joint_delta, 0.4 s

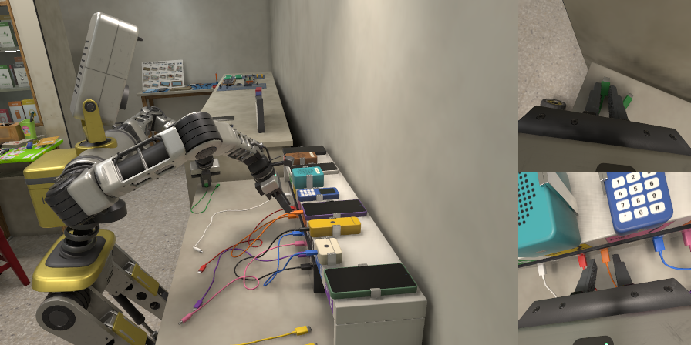R joints 115 0 -125 83 91 -53 88, 545 31 89, 48 3 -88, -5 -100 -6, 30. L joints 113 87 -133 131 60 -98 144, 278 438 17, -6 49 -87, 99 12 0, 15. Torso joints 328. Base. Camera 393 -988 610, 7 93 -37, 99 -10 -6

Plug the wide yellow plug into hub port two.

R618562535648538440530500 L500499500500500500501485 B500500500
